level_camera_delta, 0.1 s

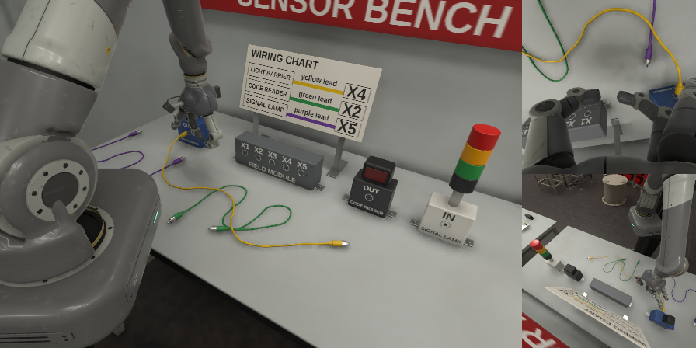R -151 469 855, 5 100 4, -63 0 77, 25, tips 0 -25 158, 30 125 157, 0 23 160, -30 125 157. Base. Camera 568, 2 56 83, 100 -3 0

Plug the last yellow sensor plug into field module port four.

R544497458499508500499t500499500i500499500m500500500r500500500 B500500500
